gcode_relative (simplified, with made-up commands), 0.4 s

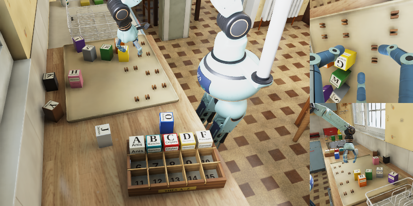R 427 -126 131, -25 -33 -91, 53 74 -42, 74, tips 0 -45 147, 39 22 147, -39 22 147. Base. Camera 623 933 764, -20 -70 -68, -96 28 0

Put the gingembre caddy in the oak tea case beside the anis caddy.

G91 G1 X26.9 Y-92.2 Z-7.9 A2.2 B-1.3 C17.1 S73.8
